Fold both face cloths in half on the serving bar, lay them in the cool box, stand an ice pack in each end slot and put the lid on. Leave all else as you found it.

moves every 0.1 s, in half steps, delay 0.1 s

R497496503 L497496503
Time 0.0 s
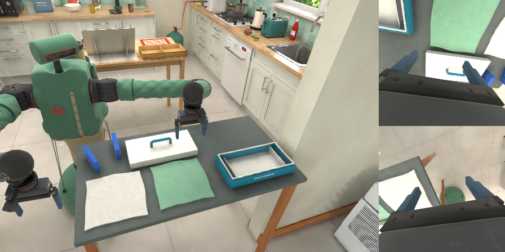C538 R384689365501600500403501475110e273684405 L507672454500600496403499475110e517672568

L498494501
R498488501e513494500 L498488501e500492490
R498478501e513484500 L497478503e500482490
R497468503e511474501 L497468503e500472490
R497462503e513470500 L497460503e500468487
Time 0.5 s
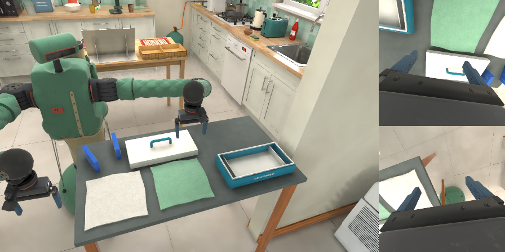C538 R384686365501600500403501475110e273680405 L507669454499600496403499475110e517669568

R497454503e514464501 L496452501e500462487
R498448501e516456500 L496446501e500458484
R496450501e514456501 L497448503e500458487
R497452503e514458501 L498452501e500458487
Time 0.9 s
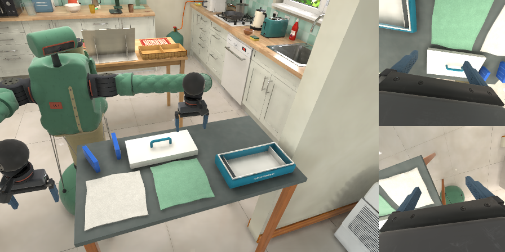C538 R384676365501600500403501475110e273671405 L507659454499600496403498475110e517660568

R497454503e514460501 L498454501e500458490
R498456501e514462501 L496458501e500460490
R497460503e514466501 L497458503e501464489
R497456503e514462501 L497454503e500460487
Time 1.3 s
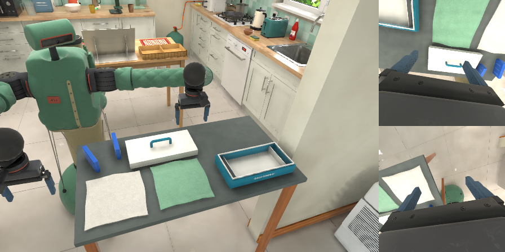C538 R384667365501600500403501475110e273662405 L507651454499600496403499475110e517651568

R497456503e513460500 L496456501e500460490
R496458501e514462501 L496458501e500462490
R497464503e514468501 L497462503e501466489
R498460501e514464501 L497458503e501464489
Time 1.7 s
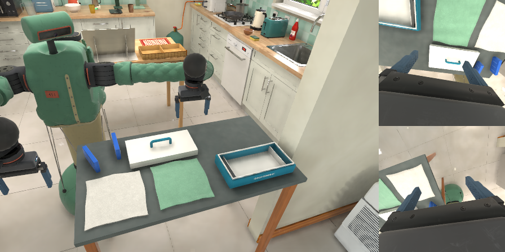C538 R384658365501600500403501475110e273654405 L507642454499600496403499475110e517643568

R498452501e514458501 L498454501e500456487
R497452503e514458501 L497452503e500456487
R497452503e514458501 L497450503e500456487
R497450503e514456501 L497448503e500454487
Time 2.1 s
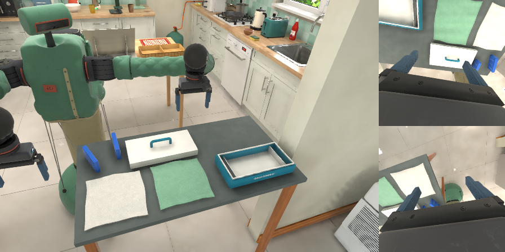C538 R384649365501600500403501475110e273644405 L507633454499600496403499475110e517633568

R497452503e514456501 L497450503e500454487
R497452503e514456501 L496450501e500456487
R496450501e516456500 L496450501e500454487
R497452503e516458500 L497452503e500456487
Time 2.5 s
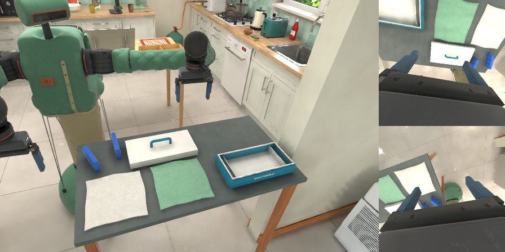C538 R384639365501600500403501475110e273634405 L507622454499600496403498475110e517623568

R497452503e516456500 L497452503e500456487
R498452501e516456500 L497450503e500454487
R497452503e516456500 L497450503e500454487
R497458503e514460501 L497456503e500458487
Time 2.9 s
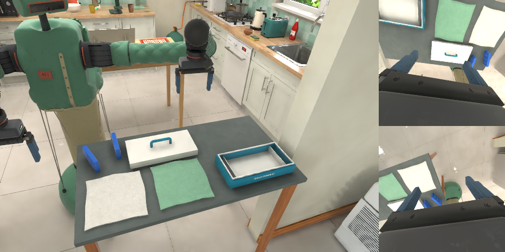C538 R384629365501600500403501475110e273624405 L507613454499600496403499475110e517613568

R496462501e513462500 L496462501e500458490
R497472503e514474501 L496472501e500468490
R497482503e516484500 L497480503e500482487
hold
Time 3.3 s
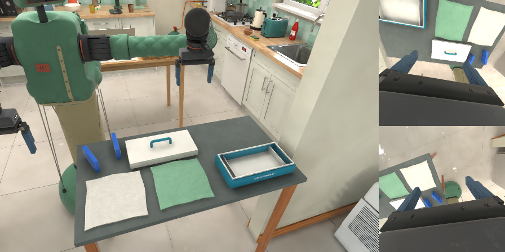C538 R384622365501600500403501475110e272618404 L507606454499600496403499475110e517606569

hold
L497496500
hold
hold
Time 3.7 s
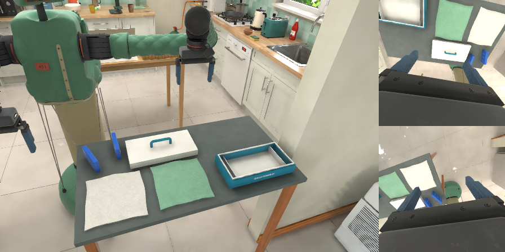C538 R384622365501600500403501475110e272618404 L508606454499600496403498475110e517606569

hold
B500503502
B500509505
B501514507
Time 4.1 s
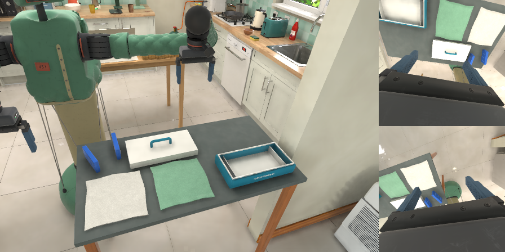C538 R386622365501600501403501475110e275618405 L509605455500600496403499474110e519606571

B501520510
B501526514
B501531517
B501535519
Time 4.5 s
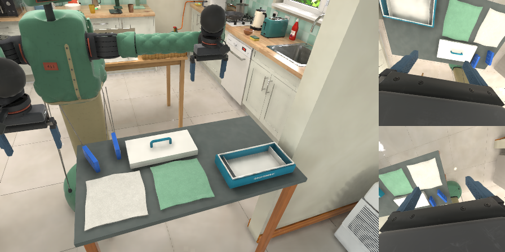C538 R407622371501600500404501471110e293617405 L526606466500600496404498470110e529606581

B501539521
B502543523
B502545524
B501547525
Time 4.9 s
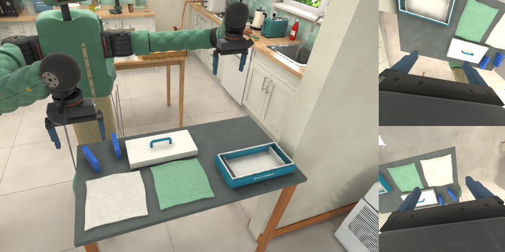C538 R437622382501600500407501464110e321618408 L549606484500600496407499464110e546606599

B501548526
B501547526
B501547525
B502546524
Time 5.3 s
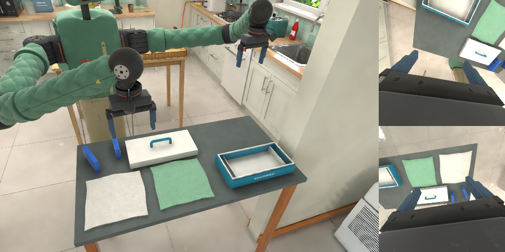C538 R472622397501600500410501457110e354618414 L576606508500600496410498457110e563606622

B502542523
B501539521
B501535519
B501531517
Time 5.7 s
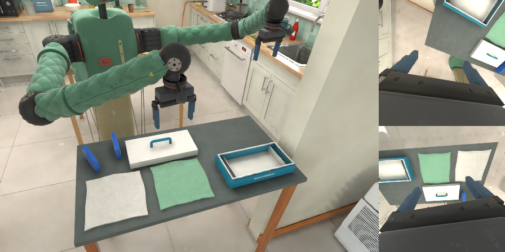C538 R500622411500600501413501451110e380618421 L596606528500600496413498451110e576606642

B501525514
R496496501 B501520511
B500514508
B500508504
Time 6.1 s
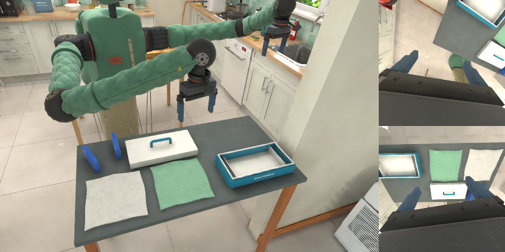C538 R514622420500600500414501448110e394618425 L607606540500600496414498448110e583606652

hold
hold
hold
hold
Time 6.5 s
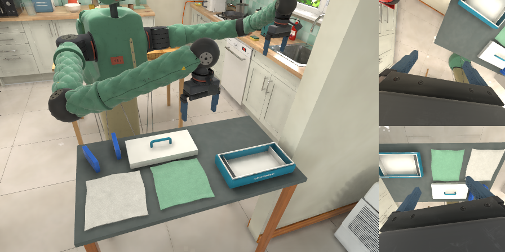C538 R514622420501600501414501448110e396618425 L607605541501600496415499448110e583606654

hold
R494510499500494500460e503490500 L487512484500508500460
R487522493500488500460e485482494 L472526459500518500460e509500464
R479534484500484500460e477484493 L456536436500524500460e514508445
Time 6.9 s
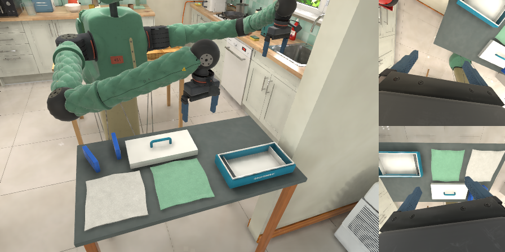C538 R514625420500600500417500444085e393615425 L605609537500600496411498454107e584605651

R478542482500480500460e477488493 L448544424500530500460e515512439
R480540485502478499469e479484494 L450546419499532498460e514502435
R481544490502478499500e478488495 L452548425499530498469
R480542491499478498500e481488495 L451550427500532500500
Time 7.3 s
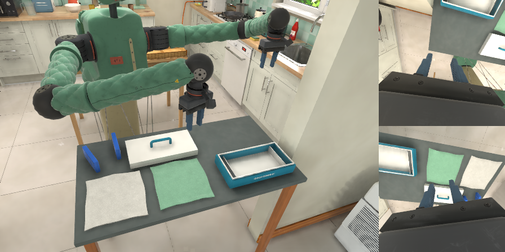C538 R510635416500600501427501432036e385612422 L594620520500600496403499475036e586607640

R478542489499478498500e483490495 L449552425500532500500
R478544489500478500500e487504497 L450550422498532501500
R480544488500478500500 L450550422498532501500
R480546488500478500500 L449552421500532500500
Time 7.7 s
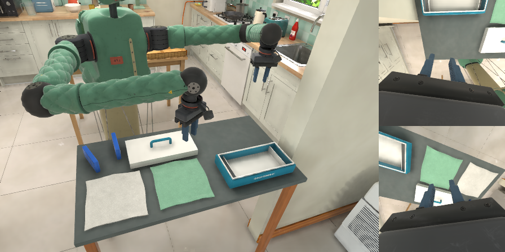C538 R506645414500600500439500421036e378612421 L584632503498600497400498499036e588609626

R480542485500478500500 L450550419499532498500
R477544485500478500500 L450550419499532498500e502512416
R477544488500478500500 L449550421498532501500
R478542489500478500500 L450548422498532501500
